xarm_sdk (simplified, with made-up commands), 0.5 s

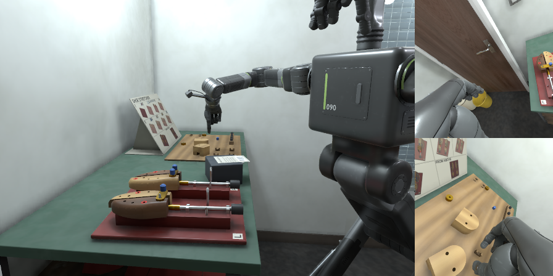R 245 -581 122, 1 0 -100, -42 -91 0, 14, tips 15 27 125, 15 67 126, 6 44 74, -10 40 66, -21 39 60. L 356 223 445, 0 0 -100, -100 -10 0, 96, tips 15 12 123, 21 -106 124, 4 -106 125, -13 -107 122, -28 -104 102. Base. Camera 736 569 361, -38 -90 -22, -92 39 0
right.set_servo_cartesian([245.3, -580.6, 122.2, -179.8, -0.4, -25.1])
right.set_gripper_position(121)
right.move_thumb(15.2, 26.7, 125.0)
right.move_index(14.8, 66.7, 125.7)
right.move_middle(6.5, 43.9, 74.2)
right.move_ring(-9.6, 40.4, 66.0)
right.move_little(-21.4, 39.3, 59.5)
left.set_servo_cartesian([356.3, 222.9, 444.6, 179.9, -0.1, -84.3])
left.set_gripper_position(850)
left.move_thumb(15.1, 12.0, 123.1)
left.move_index(21.1, -105.7, 124.2)
left.move_middle(4.0, -106.2, 125.3)
left.move_ring(-12.5, -106.9, 121.5)
left.move_little(-28.1, -104.4, 102.2)
base.move(0.0, 0.0, 0.0)

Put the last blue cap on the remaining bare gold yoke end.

right.set_servo_cartesian([171.8, -691.6, 117.9, -179.8, -0.3, -43.7])
right.move_thumb(15.4, 26.5, 125.0)
right.move_index(14.7, 66.3, 125.6)
right.move_middle(6.4, 44.0, 74.5)
right.move_ring(-9.7, 40.4, 65.8)
right.move_little(-20.9, 39.4, 59.3)
left.set_servo_cartesian([355.9, 222.6, 444.9, 180.0, -0.1, -84.3])
base.move(-0.1, -0.1, 0.0)
